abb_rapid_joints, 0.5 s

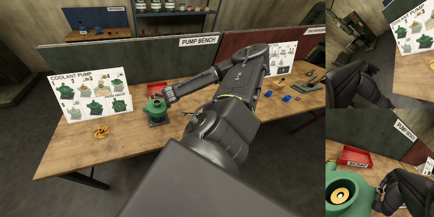R joints 32 103 -63 134 35 -78 137, 335 -487 122, 19 -4 -98, 16 -99 7, 7, tips 15 25 90, 15 52 91, 6 37 62, -8 34 55, -18 33 50. L joints 104 37 -90 105 68 -81 69, 559 102 305, 0 0 -100, -100 0 0, 81, tips 13 10 103, 18 -89 104, 3 -90 105, -11 -90 102, -24 -88 86. Torso joints 749. Base. Head -56 48. Camera 98 -67 598, 38 -56 -74, -83 -56 0
T_ROB_R: MoveAbsJ [32.4,103.5,-63.3,134.2,35.5,-78.4,136.6], vmax, fine, tool0;
T_ROB_R: g_MoveTo 6.9;
T_ROB_R: Set_thumb [14.6,25.1,90.0];
T_ROB_R: Set_index [15.0,52.1,91.4];
T_ROB_R: Set_middle [5.7,37.0,61.5];
T_ROB_R: Set_ring [-8.0,33.9,55.1];
T_ROB_R: Set_little [-17.8,32.7,49.7];
T_ROB_L: MoveAbsJ [103.7,37.3,-90.3,104.6,68.2,-81.0,69.1], vmax, fine, tool0;
T_ROB_L: g_MoveTo 80.6;
T_ROB_L: Set_thumb [12.6,10.3,103.3];
T_ROB_L: Set_index [17.7,-89.1,104.2];
T_ROB_L: Set_middle [3.3,-89.6,105.2];
T_ROB_L: Set_ring [-10.6,-90.1,102.1];
T_ROB_L: Set_little [-23.7,-87.9,85.7];
Set_torso [749.4];
Set_base [0.0,0.0,0.0];
Set_head [-55.6,47.6];

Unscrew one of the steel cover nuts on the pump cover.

T_ROB_R: MoveAbsJ [30.2,110.6,-66.0,134.6,28.6,-59.9,123.8], vmax, fine, tool0;
T_ROB_R: g_MoveTo 0.0;
T_ROB_R: Set_thumb [14.7,32.6,86.7];
T_ROB_R: Set_index [16.2,42.3,87.2];
T_ROB_R: Set_middle [5.7,37.1,55.7];
T_ROB_R: Set_ring [-8.0,33.9,50.6];
T_ROB_R: Set_little [-17.3,32.7,45.7];
T_ROB_L: MoveAbsJ [103.7,37.4,-90.3,104.7,68.2,-81.0,69.1], vmax, fine, tool0;
Set_head [-55.5,47.5];
